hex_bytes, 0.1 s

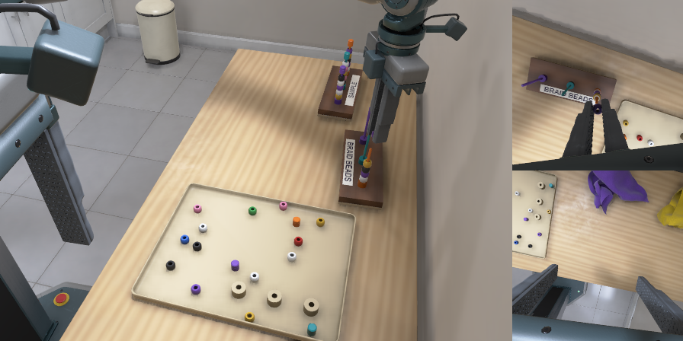R -161 286 171, 0 100 0, -18 0 -98, 128. L 220 496 645, 0 100 0, 21 0 -98, 14. Base. Camera 655, 0 68 74, 100 0 0

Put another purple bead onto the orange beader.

8008008008008008000007ED7FA87D800800800FF8800800800
